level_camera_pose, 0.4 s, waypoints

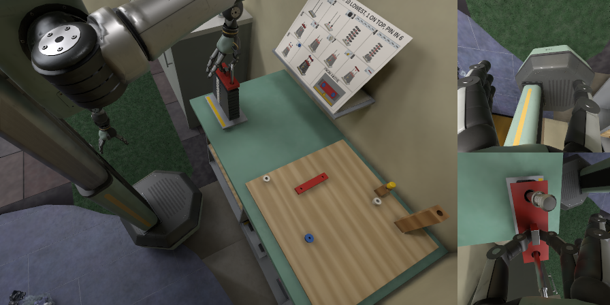R 3 626 785, -7 99 -13, -90 -12 -43, 0, tips 0 -8 144, 23 89 140, 0 9 146, -23 78 145. L -693 1156 723, -5 98 -20, 89 13 43, 126, tips 0 76 145, 23 -74 147, 0 -74 147, -23 -74 147. Base. Camera 1701, 2 86 51, 100 -2 0
R501657446493599487410488457000t500500500i500500500m500500500r500500500 L327789431495598480589513543126t500500500i500500500m500500500r500500500 B500500500

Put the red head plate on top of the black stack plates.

R500656446493599487410488457000t500520489m500469481 L327789430495598480589514543126
